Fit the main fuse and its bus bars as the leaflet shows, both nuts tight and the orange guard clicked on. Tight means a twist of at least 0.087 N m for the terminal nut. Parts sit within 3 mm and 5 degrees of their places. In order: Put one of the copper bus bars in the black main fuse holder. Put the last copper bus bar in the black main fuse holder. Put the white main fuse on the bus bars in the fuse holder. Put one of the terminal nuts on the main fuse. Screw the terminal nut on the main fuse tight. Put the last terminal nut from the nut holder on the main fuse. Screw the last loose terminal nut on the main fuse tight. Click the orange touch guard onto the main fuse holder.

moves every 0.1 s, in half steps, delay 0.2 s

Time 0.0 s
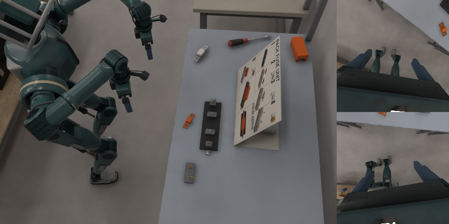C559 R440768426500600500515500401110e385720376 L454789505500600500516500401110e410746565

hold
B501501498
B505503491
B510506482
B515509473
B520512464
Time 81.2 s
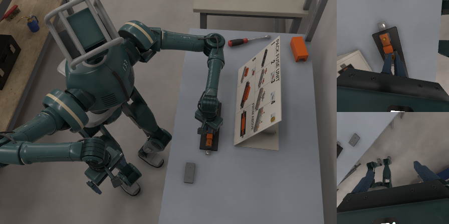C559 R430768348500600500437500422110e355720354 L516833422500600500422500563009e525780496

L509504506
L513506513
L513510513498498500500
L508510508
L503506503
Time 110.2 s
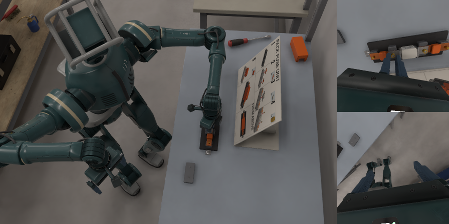C559 R430768348500600500437500422110e355721354 L518835424500600499531501595014e526772499

L500500500500386500500
L500500502500388500500
L500506500500406500500
L500518500500450500500
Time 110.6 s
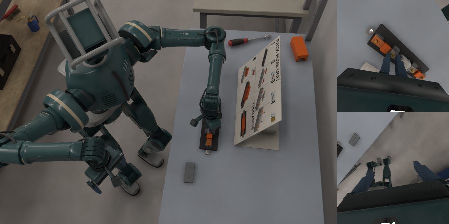C559 R430768348500600500437500422110e355721354 L518835424500600500447500585014e526773499

L500520500500486500500
hold
L498502500500500500486
hold
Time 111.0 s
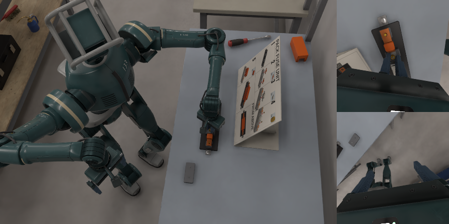C559 R430768347500600500437500422110e355721354 L518838424500600500422500562014e526775499

hold
hold
L500500500500518500500
L500500500500564500500e500494500
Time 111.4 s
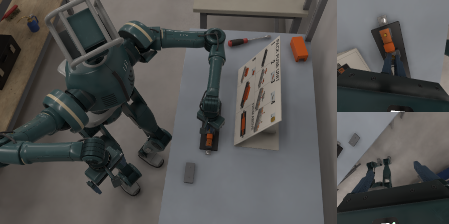C559 R430768347500600500437500422110e355721354 L518838424501600500422501562009e526775499

L500500500500600500500
L500500500500610500500
L500500500500612500500
L500500500500614500500e500492498
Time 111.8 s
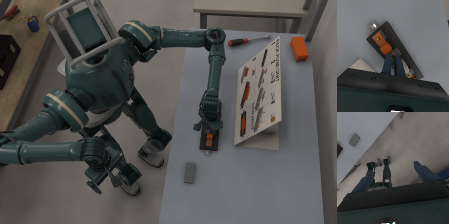C559 R430768348500600500437500422110e355720354 L518838424501600500465501594009e526774499

L500500500500614500500
L500500500500612500500
L500500500500612500500
L500500498500612500500
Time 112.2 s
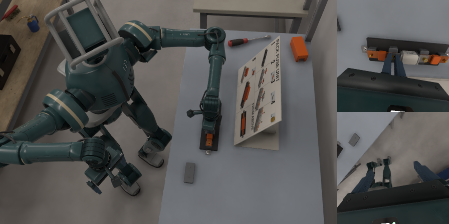C559 R430768348500600500437500422110e355720354 L518838425500600500549500587009e526773499

L500500498500614500500e500490498
L500500498500614500500
L500500498500614500500
L500500498500614500500
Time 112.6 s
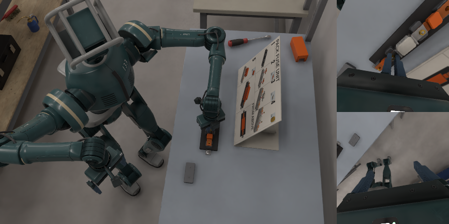C559 R430768348500600500437500422110e355720354 L518838425500600500598500519009e526771498

L500500498500614500500
L499500498500614500500
L499500498500614500500
L499500498500612502500e500492498
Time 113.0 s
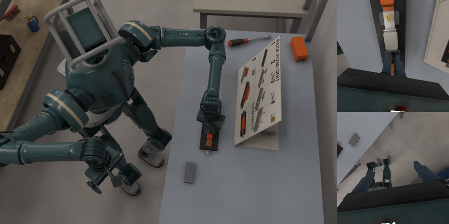C559 R430768348500600500437500422110e355720354 L519838425500600501577500437009e526771498

L499500498500612502500
L497500497500616500500
L497500497500606500500
L499500498500584502500
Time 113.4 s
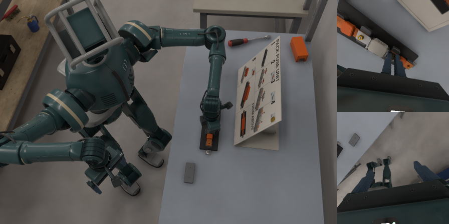C559 R430768348500600500437500422110e355720354 L519838424500600500502500400009e526770498

L498500500500568502500
L498500500500564500500
L500500500500552500500
L500500500500530500500
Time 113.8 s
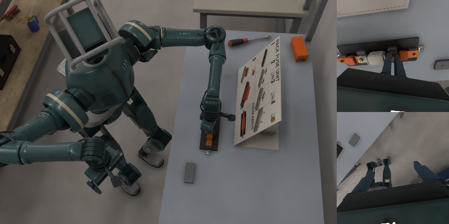C559 R430768347500600500437500422110e355720354 L519838424500600500443500418009e526771498

hold
hold
hold
hold
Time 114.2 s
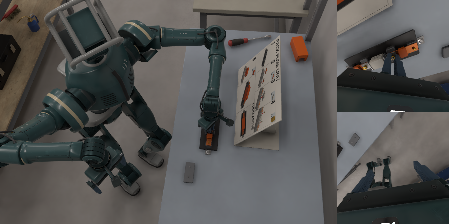C559 R430768348500600500437500422110e355720354 L519838424500600500429500430009e526771498

hold
L500504500
hold
hold
L500504500500500500514
L500504500500500500503
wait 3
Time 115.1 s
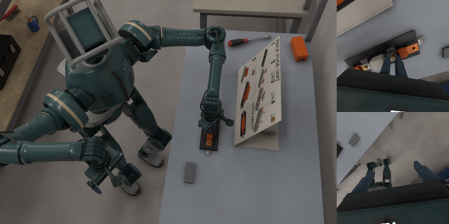C559 R430768348500600500437500422110e355720354 L519838424500600500429500429012e526771498

hold
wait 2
L500484500
L500466502
L501454502
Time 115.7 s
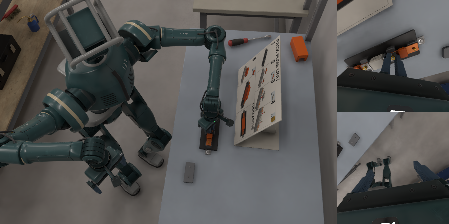C559 R430768347500600500437500422110e355720354 L519837424500600500429500430012e526771498

L501458502e500476502
L502466499e500476502
L500476498
hold
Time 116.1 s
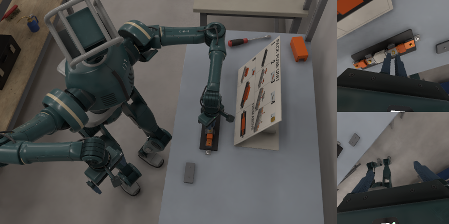C559 R430768347500600500437500422110e355720354 L519828424500600500429500430012e526765499

L500496500
hold
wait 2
B498503495
B495507487
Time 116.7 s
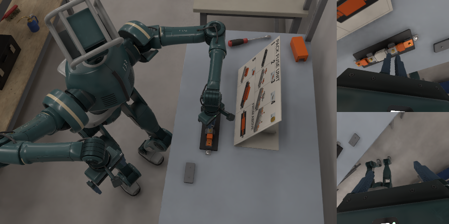C559 R430768347500600500437500422110e355721354 L519827424500600500429500430012e526765499

B492512477
B489517468
B487521460
B484525452
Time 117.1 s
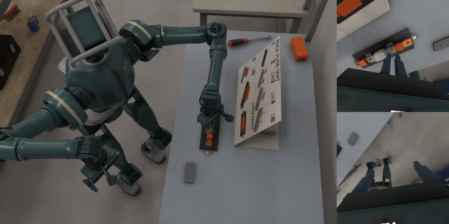C559 R424768351500600500433500425110e349721364 L517827423500600500426500433012e529765497

B482529446
B480532440
B479534436
B478536432
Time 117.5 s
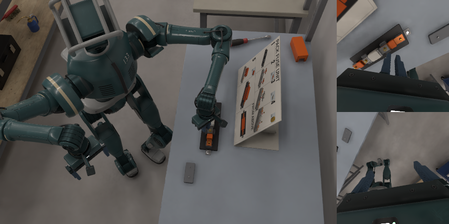C559 R408768363501600500423501436110e335721388 L511827420500600500416500446012e535765490

B478538430
B478538429
B478537431
B478536432
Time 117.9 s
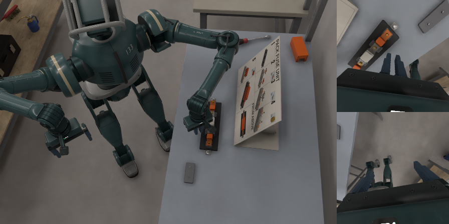C559 R390768383501600500411501454110e324721424 L503827417500600500406500465012e541765480

B479535434
B480532440
B482529446
B484526452
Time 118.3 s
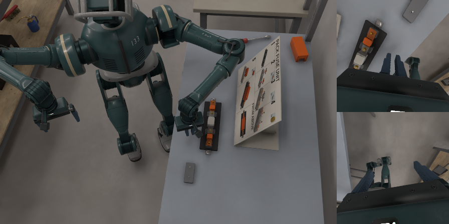C559 R377768406501600500404501474110e321721459 L494827415500600500401500485012e544765470

B486522458
B489517467
B492512475
B495507485
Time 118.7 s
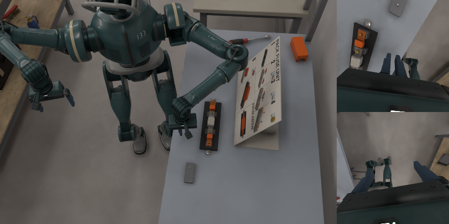C559 R371768423500600500401500488110e322721481 L488827416500600500400500499012e546765463

hold
hold
hold
hold
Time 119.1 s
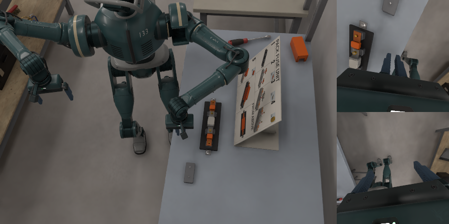C559 R369768427500600500400500491110e323721485 L486827416500600500400500503012e546765462

hold
B500500501
B497501510
B491503527
